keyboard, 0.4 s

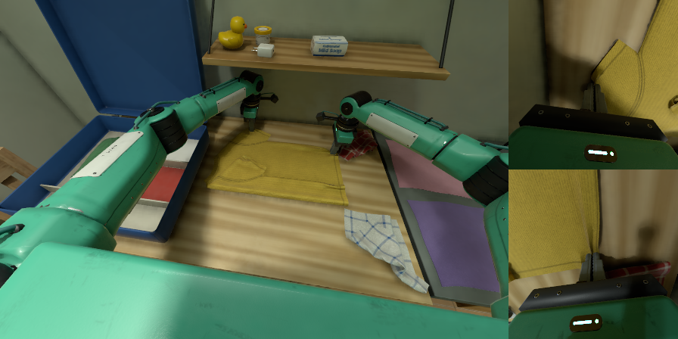R 318 547 528, 0 100 1, 15 -1 99, 2. L -11 547 668, 0 100 0, -15 0 -99, 2. Base. Head 9 52. Camera 561, 0 79 62, 100 0 0

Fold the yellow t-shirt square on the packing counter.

R> r4 s2 i3 x2 L> r5 s3 i3 l1 x2
